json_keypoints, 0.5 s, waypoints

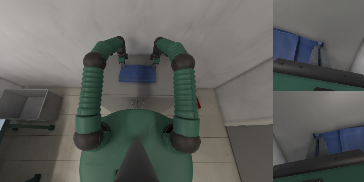R 635 -138 816, 0 0 -100, -100 0 0, 7. L 636 130 815, 0 0 -100, 100 0 0, 5. Base. Head 1 69. Camera 90 1 1592, 36 1 -93, 3 -100 0
{"right": {"points": [635.0, -138.6, 935.9, 648.7, -138.3, 816.0, 622.1, -138.3, 815.9]}, "left": {"points": [635.9, 130.0, 935.5, 648.6, 129.9, 815.5, 624.0, 130.0, 815.4]}, "base": [0.0, 0.0, 0.000], "head": [0.026, 1.200]}

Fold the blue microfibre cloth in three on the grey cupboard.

{"right": {"points": [629.8, -139.3, 945.0, 643.4, -139.0, 825.0, 616.0, -139.0, 825.0]}, "left": {"points": [630.2, 130.9, 944.9, 641.3, 130.9, 824.9, 619.1, 131.0, 824.9]}, "base": [0.2, -0.4, 0.000]}
